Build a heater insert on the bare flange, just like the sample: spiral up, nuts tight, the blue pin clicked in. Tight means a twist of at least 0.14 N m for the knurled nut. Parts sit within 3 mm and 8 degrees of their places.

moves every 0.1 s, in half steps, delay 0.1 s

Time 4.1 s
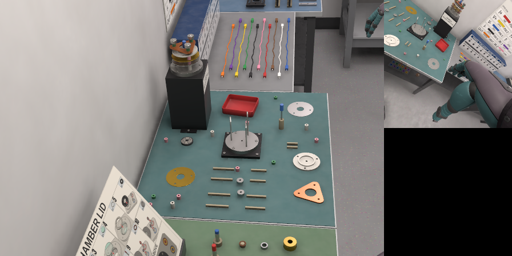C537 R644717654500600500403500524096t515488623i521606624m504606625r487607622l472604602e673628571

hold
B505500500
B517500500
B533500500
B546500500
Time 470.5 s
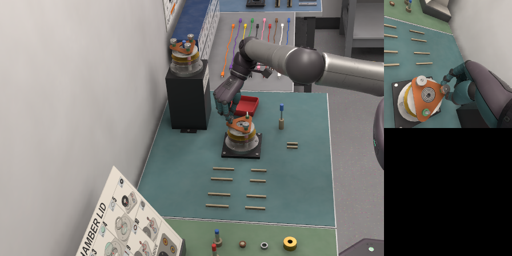C537 R511765619500600499421499439001t505535624i525558626m507544570r490542562l479540556e560686562

Rt511507498i495493497
Rt511507498i494493497
Rt511509497i495491497
hold
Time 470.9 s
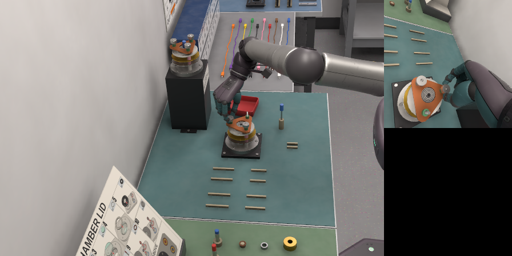C537 R511765619500600499421499439006t510532625i519561626m507544570r490542562l479540556e560686562

Rt508511497i499490497
Rt504499500i499501500
Rt503496500i499504500
Rt500496500
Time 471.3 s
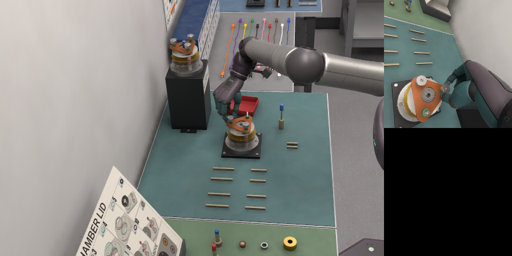C537 R511765619500600500421500439008t516530625i515563626m507544570r490542562l479540556e560686562

Rt494497499i504502499
Rt488501500i510499500
Rt485505500i513495500
Rt489507500i510493500
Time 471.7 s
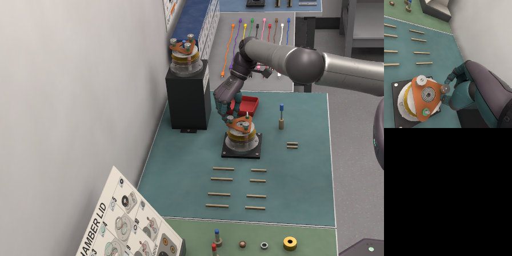C537 R511765619500600500421500439012t509528625i522565626m507544570r490542562l479540556e560686562

Rt497509500i503492499
Rt505510499i497491498
Rt509511498i495490497
Rt509506499i495492498
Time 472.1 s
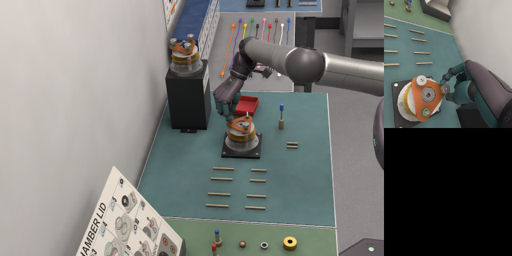C537 R511765619500600500421500439000t503536625i528557625m507544570r490542562l479540556e560686562

Ri496493498
Rt508505499i495493497
Rt509506499i495493497
Rt511506498i495493497
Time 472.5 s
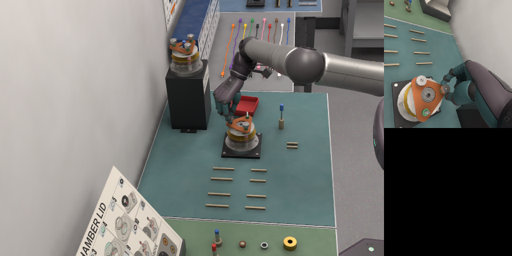C537 R511765619500600499421499439001t505535624i525558626m507544570r490542562l479540556e560686562

Rt511507498i494493497
Rt512508497i495492497
Ri496491497
Rt508511497
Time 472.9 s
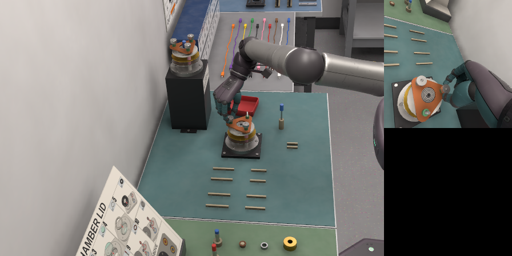C537 R511765619500600499421499439006t512531625i518562626m507544570r490542562l479540556e560686562

Rt504500500i498500500
Rt503497500i499503500
Rt502496500i499504500
Rt497497499i502503499
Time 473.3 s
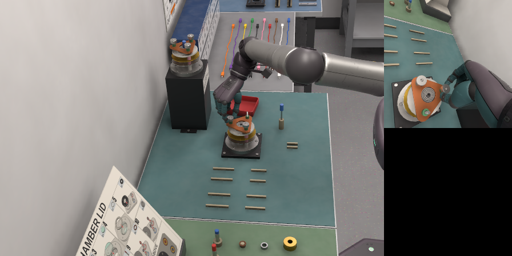C537 R511765619500600500421500439010t517529625i515564626m507544570r490542562l479540556e560686562

Rt490499500i508500500
Rt486504500i513496500
Rt487506500i512494500
Rt494508500i506493499
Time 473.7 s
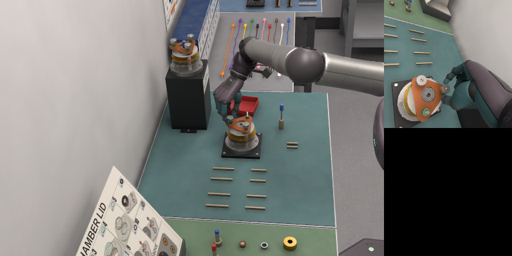C537 R511765619500600500421500439010t505529625i526564626m507544570r490542562l479540556e560686562

Rt502509499i499491498
Rt508511499i495489498
Rt509507499i494492498
hold
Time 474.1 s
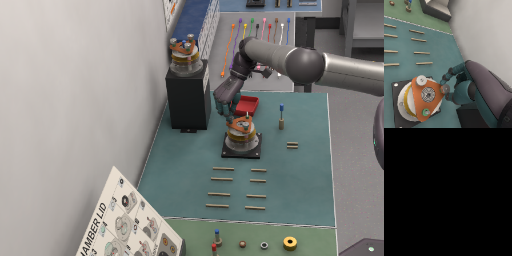C537 R511765619500600500421500439000t504536624i528557626m507544570r490542562l479540556e560686562

Rt508506499
Rt509506499i496493497
Rt510506498i495493497
Rt511507498i494493497
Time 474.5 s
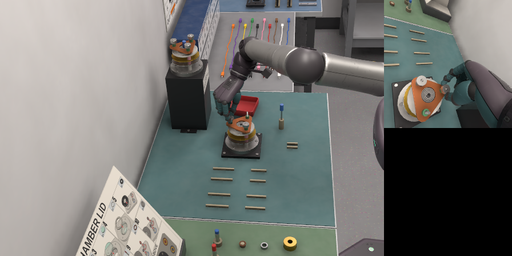C537 R511765619500600499421499439002t505534625i525559626m507544570r490542562l479540556e560686562

Rt511508498i494492497
Rt511509497i495491496
Ri497490497
Rt505500499i498500499
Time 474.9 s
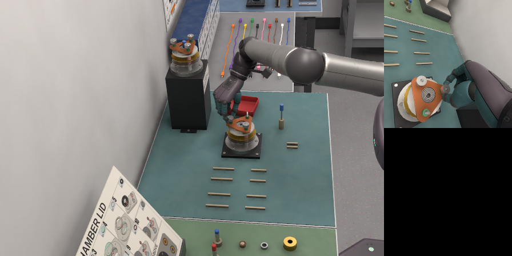C537 R511765619500600499421500439007t513531625i516562626m507544570r490542562l479540556e560686562

Rt503498500i499502500
Rt502496500i499504500
Rt499497500i500503500
Rt493498500i506501500
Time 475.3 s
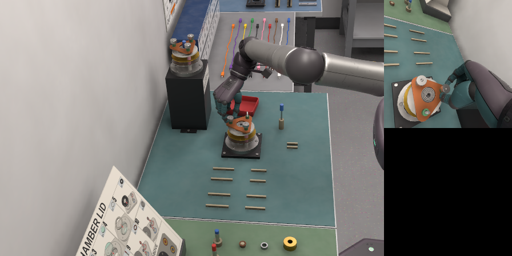C537 R511765619500600500421500439011t517528625i515565626m507544570r490542562l479540556e560686562

R502500501t488502500i512497500
Rt486506500i514494500
Rt491508499i509493499
Rt498509500i501492499
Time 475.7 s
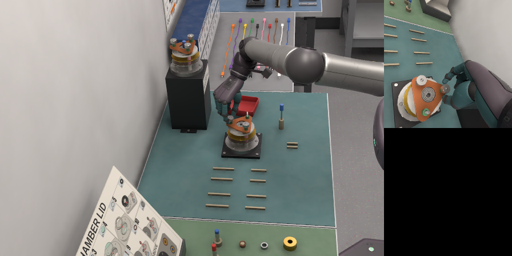C537 R511765619500600500421500439007t503530625i528562626m507544570r490542562l479540556e560686562

Rt505510499i495490498
Rt508510499i494490497
Rt509506500i495493498
Rt508506499
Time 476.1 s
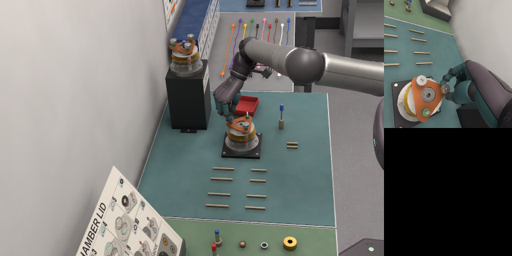C537 R511765619500600500421500439000t503536625i527557626m507544570r490542562l479540556e560686562

Rt508506499
Rt509506499i497493497
Rt509506499i496493497
hold
